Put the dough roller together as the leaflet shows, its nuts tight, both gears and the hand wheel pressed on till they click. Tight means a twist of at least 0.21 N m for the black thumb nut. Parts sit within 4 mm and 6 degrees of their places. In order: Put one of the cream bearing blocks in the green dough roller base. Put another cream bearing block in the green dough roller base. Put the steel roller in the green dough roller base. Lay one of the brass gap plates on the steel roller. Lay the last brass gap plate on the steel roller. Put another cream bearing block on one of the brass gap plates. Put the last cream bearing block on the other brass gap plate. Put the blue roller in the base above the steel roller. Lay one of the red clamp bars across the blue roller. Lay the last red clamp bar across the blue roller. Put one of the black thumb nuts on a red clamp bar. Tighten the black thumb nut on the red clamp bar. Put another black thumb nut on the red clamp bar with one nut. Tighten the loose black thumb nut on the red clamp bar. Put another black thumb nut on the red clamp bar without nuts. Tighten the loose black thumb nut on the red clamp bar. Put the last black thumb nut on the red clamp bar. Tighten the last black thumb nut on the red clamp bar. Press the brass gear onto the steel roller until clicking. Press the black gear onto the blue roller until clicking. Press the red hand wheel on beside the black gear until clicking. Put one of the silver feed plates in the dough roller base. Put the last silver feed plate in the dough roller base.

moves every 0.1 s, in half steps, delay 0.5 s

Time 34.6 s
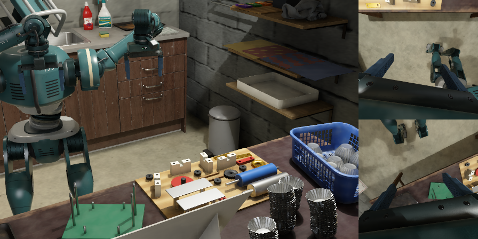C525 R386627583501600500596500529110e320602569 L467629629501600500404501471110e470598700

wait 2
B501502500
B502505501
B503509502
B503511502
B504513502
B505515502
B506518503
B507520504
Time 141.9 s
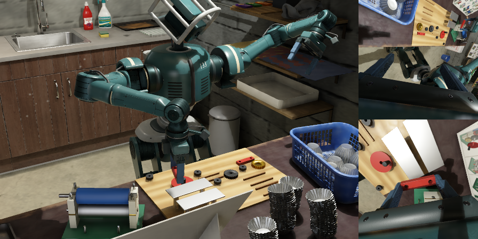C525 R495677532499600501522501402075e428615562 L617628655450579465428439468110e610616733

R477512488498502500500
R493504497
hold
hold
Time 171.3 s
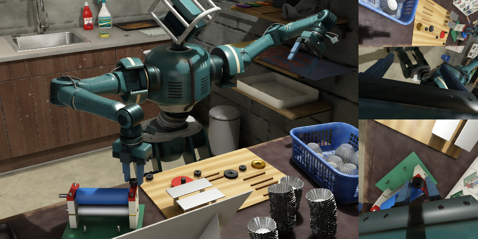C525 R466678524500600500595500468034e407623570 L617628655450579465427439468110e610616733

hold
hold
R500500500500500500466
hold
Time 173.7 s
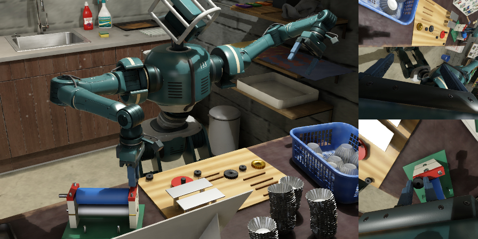C525 R466678524500600500474500403025e407621570 L617628655450579465427439467110e610616733

R500500502500614498500
R502500502500616500500
R502500502502616500500
R502500502500616498500e500492502
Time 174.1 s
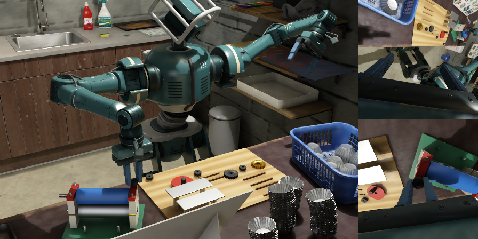C525 R466678524499600500410499456025e408621570 L617628655450579465427439468110e610616733

R502500502500616498500
R502500502502614498500
R502500502500614498500
R502500502500614500500e502490502
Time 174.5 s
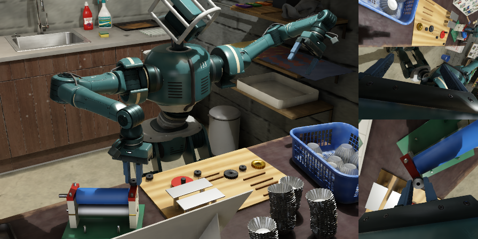C525 R466679524499600500407499537025e408620571 L617627655450579465427439467110e610616733

R502498502502590498500
R502498502500546498500
hold
hold
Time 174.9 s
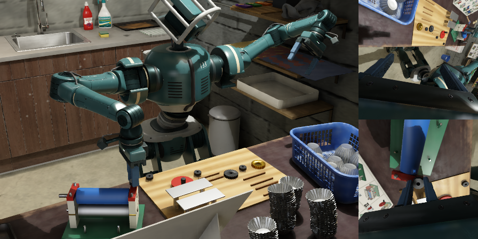C525 R465679524500600500467500594025e408619571 L617628655450579465427439468110e610616733

R502498502500500500515
R502498502500500500509
hold
hold
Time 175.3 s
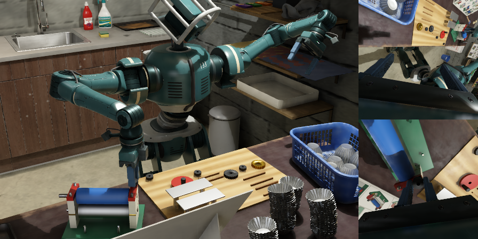C525 R466679524500600500517500599025e408617571 L617627655450579465427439467110e610616733

R500502500500492498500
R500500500500452500500
R500500500500410500500
R500500500500390500500
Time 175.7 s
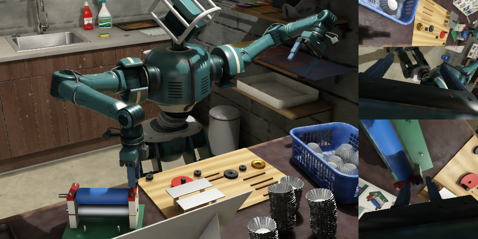C525 R466678524499600500517500598034e408617571 L617628655450579465428439468110e610616733

R500502500500388500500e500500500
R500500500500386500500
R500500500500384500500
R498500498500386500500
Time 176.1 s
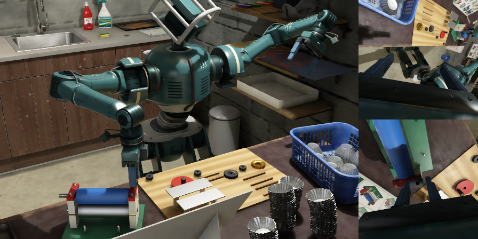C525 R466678524500600500493500600034e408618571 L617628655450579465427439468110e610616733

R500500498498386500500
R502500500498386500500e500500500
R500500502500388500500
R500500500500388500500
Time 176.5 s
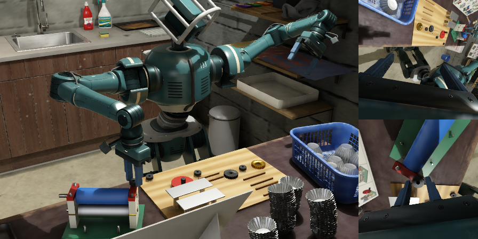C525 R466678524500600500421500562034e408619571 L617628655450579465428439468110e610616733

R500502500500386500500
R500500500500386500500e500500500
R500500500500386500500
R500498500500386500500
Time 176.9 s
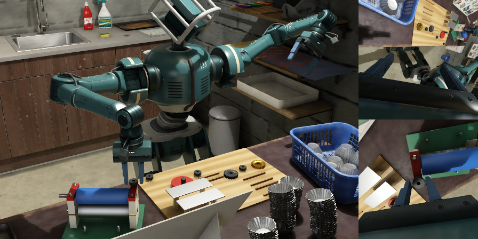C525 R466678524500600500404500472034e408620571 L617628655450579465428439468110e610616733

R498500500500386500500
R500500500500388500500e498504500
R500500500500386500500
R502500500500386500500
